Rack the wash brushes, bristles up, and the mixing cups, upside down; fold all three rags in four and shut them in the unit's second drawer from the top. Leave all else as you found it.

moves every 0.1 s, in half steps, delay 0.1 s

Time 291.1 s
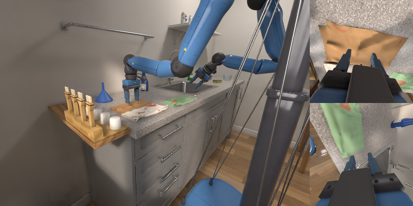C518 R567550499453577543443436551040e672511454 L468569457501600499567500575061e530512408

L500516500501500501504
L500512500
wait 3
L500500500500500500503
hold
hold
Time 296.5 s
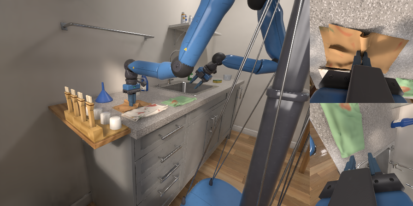C518 R567550499453577543443436551040e672511454 L467574457500600500566500575006e530512408

L500480497
L500468497501500501500
L500460497
L501460499501500501490
L499460501501500501500
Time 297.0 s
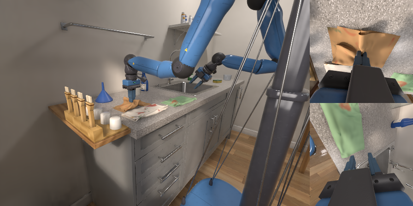C518 R567550499453577543443436551040e672511454 L467567457499600501567500575005e531513407

L499462501501502501500
L497462503503502503500
L499464501
L499462501501500501500
L499460501
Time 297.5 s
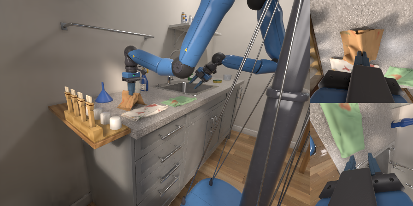C518 R567550499453577543443436551040e672511454 L467556457497600503567500574004e531513407

L500460500501500501500
L500462500
L500470500501500501500
L500480500
L500490500
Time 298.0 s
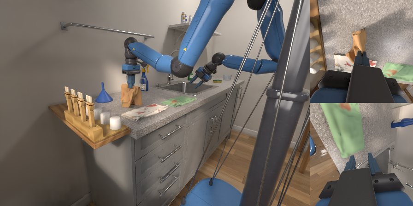C518 R567550499453577543443436551040e672511454 L467546457496600504567500574004e530512408

hold
hold
hold
hold
hold
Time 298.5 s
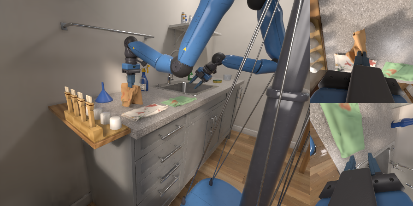C518 R567550499453577543443436551040e672511454 L467546457496600504567500574004e529512408

L501500501
hold
hold
hold
hold
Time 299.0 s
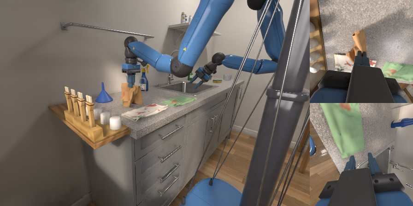C518 R567550499453577543443436551040e672511454 L467546457496600504567500574004e530512408

hold
hold
hold
hold
hold
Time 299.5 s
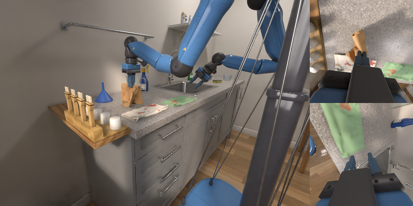C518 R567550499453577543443436551040e672511454 L467546457496600504567500574004e530512408

hold
hold
hold
hold
hold
L500498500
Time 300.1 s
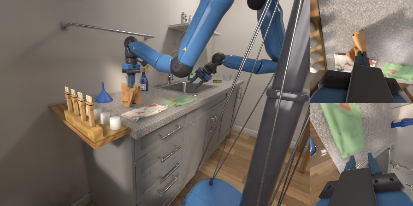C518 R567550499453577543443436551040e672511454 L467546457496600504567500574004e530512408

L504494499503500503500
L513488496506500506500
L524482494507500507500
L533478488507500507500
L539482483506500506500
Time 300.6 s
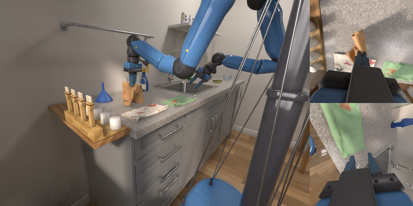C518 R567550499453577543443436551040e672511454 L470543457492599508567500574004e533514406

L543488481506500503500
L544494480
L546496481501498501500
L546498484
L547498486501500501500
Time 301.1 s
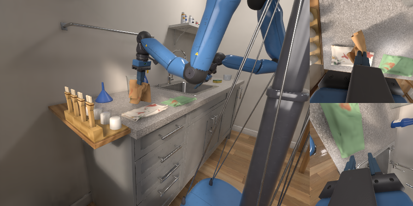C518 R567550499453577543443436551040e672511454 L481540452488599512567499575004e543518399

L547498483
L546498481
L547498480500500500500
L547498480501500501500
L546498481
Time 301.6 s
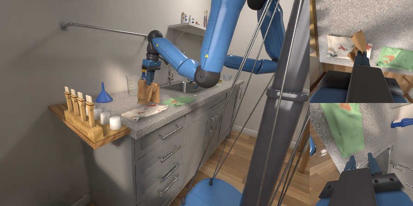C518 R567550499453577543443436551040e672511454 L495540447487598512567500575004e553520391

L547496483
L547496483501500501500
L544498483
L536498485
L524498491
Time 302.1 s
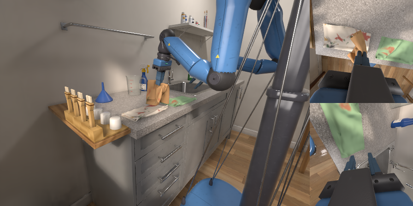C518 R567550499453577543443436551040e672511454 L509539442485598514567500575004e563520381

hold
L503500500
hold
hold
hold
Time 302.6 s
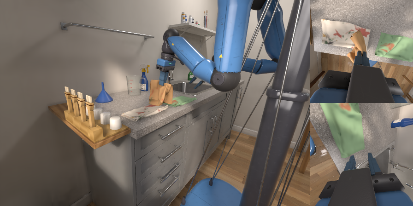C518 R567550499453577543443436551040e672511454 L511539441486598514567500575004e564520380

hold
hold
hold
hold
B498502500
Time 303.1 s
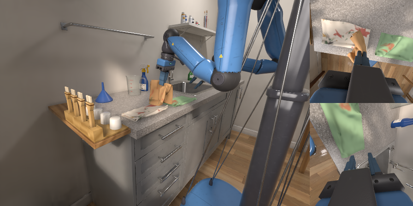C518 R567550499453577543443436551040e672511454 L511539441486598514567500575004e564520380

B494507500
R500498497 B489513500
B484519500
B479524500
B475528500
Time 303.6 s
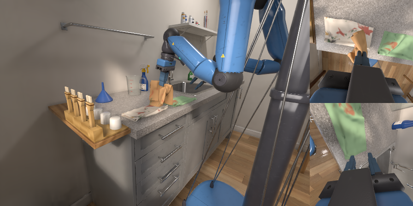C518 R567550491453577543443436552040e672511443 L511539434485598513567500575004e563520369

B472532500
B470534500
B469535500
B470534500
B471533500
